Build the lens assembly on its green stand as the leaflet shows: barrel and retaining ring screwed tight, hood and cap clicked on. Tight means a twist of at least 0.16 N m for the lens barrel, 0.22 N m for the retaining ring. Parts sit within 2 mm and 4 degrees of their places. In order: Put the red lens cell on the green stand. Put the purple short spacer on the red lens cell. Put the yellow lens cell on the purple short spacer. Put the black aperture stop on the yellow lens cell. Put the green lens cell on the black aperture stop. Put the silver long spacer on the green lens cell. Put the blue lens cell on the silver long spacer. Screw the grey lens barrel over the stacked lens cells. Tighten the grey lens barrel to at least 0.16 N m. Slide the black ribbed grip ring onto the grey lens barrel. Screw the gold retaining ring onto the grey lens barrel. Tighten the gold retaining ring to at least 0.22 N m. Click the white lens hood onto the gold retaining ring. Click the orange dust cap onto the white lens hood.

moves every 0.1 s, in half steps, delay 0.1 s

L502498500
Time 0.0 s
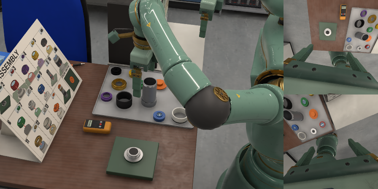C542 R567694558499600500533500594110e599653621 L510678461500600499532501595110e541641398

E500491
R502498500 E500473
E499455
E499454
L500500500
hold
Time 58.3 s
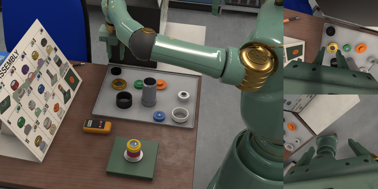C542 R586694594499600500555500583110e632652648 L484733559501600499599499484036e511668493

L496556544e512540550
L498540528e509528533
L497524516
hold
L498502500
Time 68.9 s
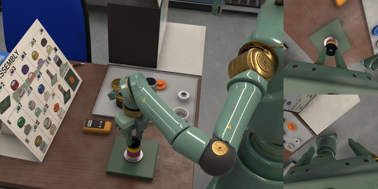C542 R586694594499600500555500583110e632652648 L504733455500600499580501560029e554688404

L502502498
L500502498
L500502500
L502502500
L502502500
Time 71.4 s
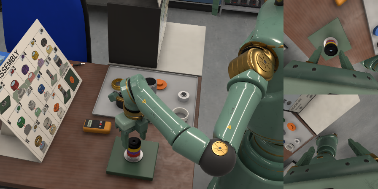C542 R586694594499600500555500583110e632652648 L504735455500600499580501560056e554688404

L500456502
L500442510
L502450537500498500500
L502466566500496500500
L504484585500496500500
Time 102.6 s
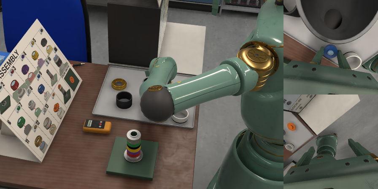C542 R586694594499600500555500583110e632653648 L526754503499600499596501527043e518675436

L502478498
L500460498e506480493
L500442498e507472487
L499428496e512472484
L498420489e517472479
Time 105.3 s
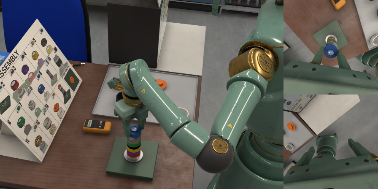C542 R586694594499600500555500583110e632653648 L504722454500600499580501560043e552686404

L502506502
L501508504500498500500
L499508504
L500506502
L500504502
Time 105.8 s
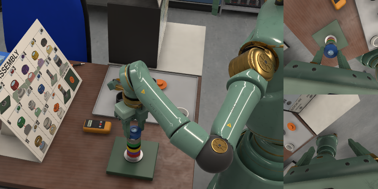C542 R586694594499600500555500583110e632653648 L504724455500600499580501560043e552686405

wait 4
L502500500
hold
L502502500
hold
L500502500
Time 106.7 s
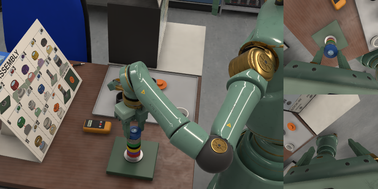C542 R586694594499600500555500583110e632653648 L504725455500600499580501560043e552686405

L500502500
L500504500
hold
L502504500
hold
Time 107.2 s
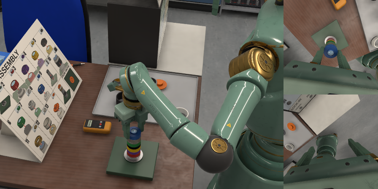C542 R586694594499600500555500583110e632653648 L504725455499600499580501560043e552686405

L500500500
hold
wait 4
L502498498
L504498499
L504498499
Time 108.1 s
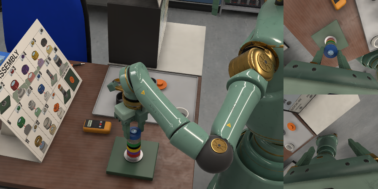C542 R586694594499600500555500583110e632653648 L504725455500600499580501560043e552686405

hold
L502500498
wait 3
L498498498
hold
L500500500
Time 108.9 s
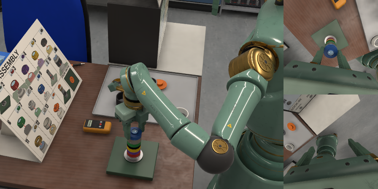C542 R586694594499600500555500583110e632653648 L504725455500600499580501560043e553687404

hold
hold
L502500500500500500522
hold
hold
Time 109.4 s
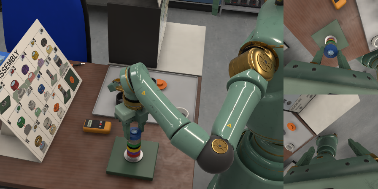C542 R586694594499600500555500583110e632653648 L504725455500600499580501560060e553686404

hold
hold
hold
L500488500
L502476500
L502460502
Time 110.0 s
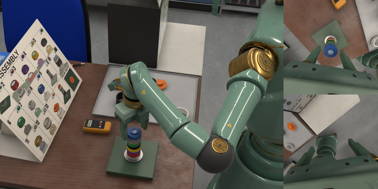C542 R586694594499600500555500583110e632653648 L504723455500600499580501560065e552686404

L502448511500498500500
L508460539500488500500
L514480569500478500500
L516494583500472500500
L516498587500468498500
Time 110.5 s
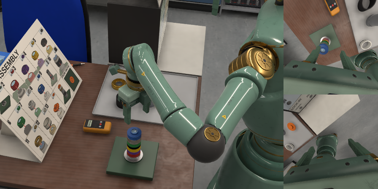C542 R586694594499600500555500583110e632653648 L507715468499600499570501571065e544677409

L516500585500468498500
L516498585502468500500
Re500500502 L518498586502468500500e448456548
L518496584502468500500e453454555
L516496585502468500500e451456563
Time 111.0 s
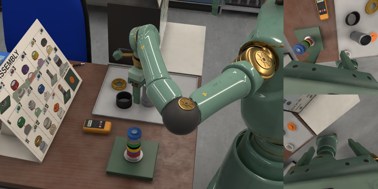C542 R586694594499600500555500583110e632653648 L511715491500600499545501589065e529665422

L514498585502468500500e454458570
L514498587502468500500
L518500588502470500500
L518510586502472500500
L514522577502478500500
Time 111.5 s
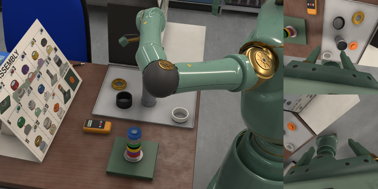C542 R586694594499600500555500583110e632653648 L516715515500600498518501598065e517655443

L509540553502488500500
L504552529
L502544511
L502528502
L502512500
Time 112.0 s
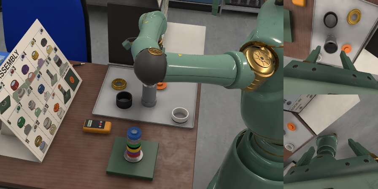C542 R586694594499600500555500583110e632653648 L517726523501600499513501599065e513658452

hold
hold
L500504498
L500514498
L500528500
L500538500
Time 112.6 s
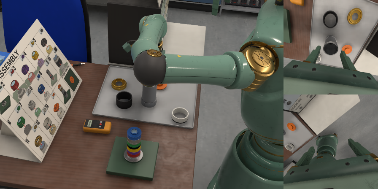C542 R586694594499600500555500583110e632653648 L517729523500600499513501599065e513660453

L500542500
L500542498
L500538498
L500534500
L502528500
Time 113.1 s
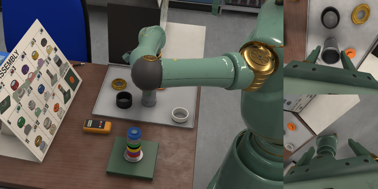C542 R586694594499600500555500583110e632653648 L517740523501600499513501599065e512666454

L502522498
L502514498
L502510498
hold
hold
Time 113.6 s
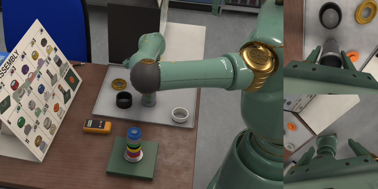C542 R586694594499600500555500583110e632653648 L518745523500600499513501599065e511668454

hold
L500498500500498500494
hold
hold
L502500498500500500494
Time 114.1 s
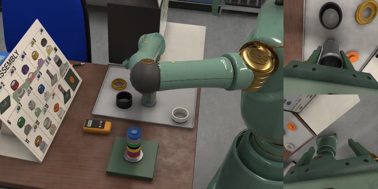C542 R586694594499600500555500583110e632653648 L517745523501600499512501599059e511668454

hold
L500498500500500500494
L500498500
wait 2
L502498498500500500494
hold
L500498500
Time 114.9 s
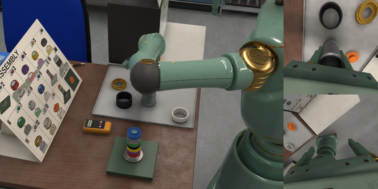C542 R586694594499600500555500583110e632653648 L518745523501600499512501599051e511668454

hold
L500494500
L502486500
L502470500
L500450498
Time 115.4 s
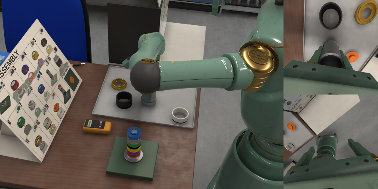C542 R586694594499600500555500583110e632653648 L518742523501600499512501599051e512666454

L500432498
L500422498
L498418498
L498418498
L499420494500498500500
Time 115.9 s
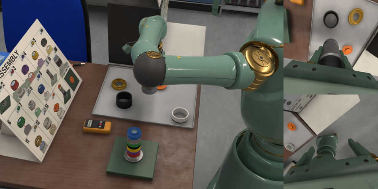C542 R586694594499600500555500583110e632653648 L517722522501600499512501599051e514656451

L498420483500492500500
L495426468500484500500
L492438451500476500500
L489454436500470500500
L486470425498468500500
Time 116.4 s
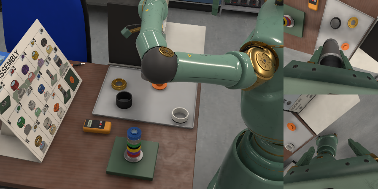C542 R586694594499600500555500583110e632653648 L516705514500600500498500600051e521650439

L485486421498468500500
L485496419498468500500
L485500419498468500500
L487500421498468500500
L487500419498466500500e532560448
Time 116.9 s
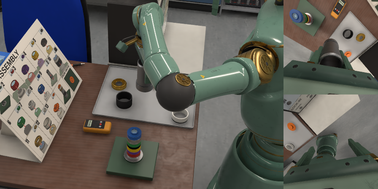C542 R586694594499600500555500583110e632653648 L511703491501600500466500594051e530660422

L487500417498466500500
L485502417498468500500
L485500419500468500500
L485498419498468500500
Re500500502 L483498418498468500500e539532474
